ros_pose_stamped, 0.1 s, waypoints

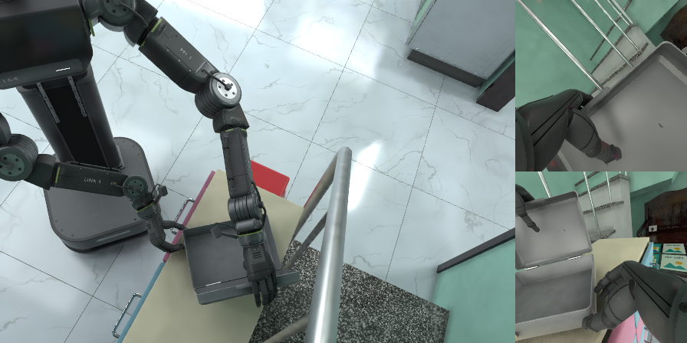R 529 216 34, 40 70 -59, 86 -50 -1, 35, tips 12 3 105, 18 53 106, 4 48 105, -10 48 102, -23 49 92. L 745 336 178, 53 -5 -84, -84 7 -54, 65, tips 13 -1 104, 18 -78 106, 3 -78 105, -10 -79 102, -24 -80 90. Camera 891 134 1239, -37 27 -89, 36 92 13
right_pose: {position: {x: 0.5292, y: 0.2158, z: 0.0344}, orientation: {x: -0.773, y: -0.443, z: -0.391, w: 0.229}}
right_gripper: {position: 0.0347}
right_thumb: {thumb_x: 0.0124, thumb_y: 0.0031, thumb_z: 0.1047}
right_index: {index_x: 0.0176, index_y: 0.0533, index_z: 0.1061}
right_middle: {middle_x: 0.0036, middle_y: 0.0477, middle_z: 0.1055}
right_ring: {ring_x: -0.0104, ring_y: 0.0483, ring_z: 0.1024}
right_little: {little_x: -0.0235, little_y: 0.0493, little_z: 0.0919}
left_pose: {position: {x: 0.7453, y: 0.3360, z: 0.1780}, orientation: {x: -0.648, y: 0.708, z: -0.207, w: 0.188}}
left_gripper: {position: 0.0648}
left_thumb: {thumb_x: 0.0128, thumb_y: -0.0005, thumb_z: 0.1043}
left_index: {index_x: 0.0177, index_y: -0.0780, index_z: 0.1056}
left_middle: {middle_x: 0.0034, middle_y: -0.0779, middle_z: 0.1053}
left_ring: {ring_x: -0.0105, ring_y: -0.0786, ring_z: 0.1021}
left_little: {little_x: -0.0235, little_y: -0.0796, little_z: 0.0900}

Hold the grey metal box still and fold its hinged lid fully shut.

right_pose: {position: {x: 0.5293, y: 0.2161, z: 0.0345}, orientation: {x: -0.771, y: -0.442, z: -0.396, w: 0.231}}
right_gripper: {position: 0.0158}
right_thumb: {thumb_x: 0.0125, thumb_y: 0.0053, thumb_z: 0.1045}
right_index: {index_x: 0.0177, index_y: 0.0440, index_z: 0.1052}
right_middle: {middle_x: 0.0036, middle_y: 0.0426, middle_z: 0.1055}
right_ring: {ring_x: -0.0104, ring_y: 0.0433, ring_z: 0.1024}
right_little: {little_x: -0.0234, little_y: 0.0449, little_z: 0.0919}
left_pose: {position: {x: 0.7435, y: 0.3366, z: 0.1787}, orientation: {x: -0.649, y: 0.706, z: -0.208, w: 0.192}}
left_gripper: {position: 0.0630}
left_thumb: {thumb_x: 0.0129, thumb_y: -0.0035, thumb_z: 0.1043}
left_index: {index_x: 0.0177, index_y: -0.0759, index_z: 0.1057}
left_middle: {middle_x: 0.0034, middle_y: -0.0754, middle_z: 0.1053}
left_ring: {ring_x: -0.0105, ring_y: -0.0760, ring_z: 0.1021}
left_little: {little_x: -0.0235, little_y: -0.0776, little_z: 0.0911}
